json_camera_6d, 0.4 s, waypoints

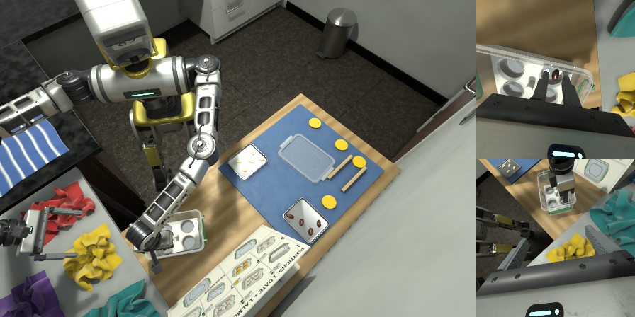R -477 219 747, 70 22 68, 16 88 -45, 110. L -258 301 874, 1 46 89, -99 15 -7, 26. Base. Camera 960, -1 -45 -89
{"right": {"position": [-0.477, 0.219, 0.747], "rotation": [0.692, -0.425, -0.584, 0.161, 0.879, -0.449], "gripper": 0.110}, "left": {"position": [-0.258, 0.301, 0.874], "rotation": [0.166, 0.877, -0.452, -0.986, 0.152, -0.066], "gripper": 0.026}, "base": [0.000, 0.000, 0.000]}

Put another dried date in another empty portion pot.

{"right": {"position": [-0.477, 0.219, 0.747], "rotation": [0.692, -0.425, -0.584, 0.161, 0.879, -0.449], "gripper": 0.110}, "left": {"position": [-0.259, 0.296, 0.866], "rotation": [0.165, 0.877, -0.452, -0.986, 0.152, -0.066], "gripper": 0.026}, "base": [0.000, 0.000, 0.000]}
